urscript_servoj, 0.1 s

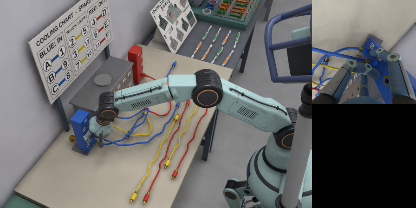R joints -24 45 56 -15 51 30, 668 257 957, 36 0 -93, 93 0 36, 35, tips 0 26 105, 22 12 146, -21 12 146. Torso joints 240. Base. Camera 89 896 2014, 30 -63 -72, -91 -42 -1
servoj([-0.4140, 0.7889, 0.9767, -0.2639, 0.8970, 0.5294])
rq_move(193)
set_thumb([0.000, 0.026, 0.105])
set_index([0.022, 0.012, 0.146])
set_middle([-0.021, 0.012, 0.146])
set_torso([0.240])
set_base([0.000, 0.000, 0.0000])

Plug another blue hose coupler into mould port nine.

servoj([-0.3987, 0.6709, 1.1338, -0.2635, 0.8548, 0.5240])
rq_move(192)
set_thumb([0.000, -0.018, 0.133])
set_index([0.028, 0.016, 0.133])
set_middle([-0.027, 0.016, 0.133])
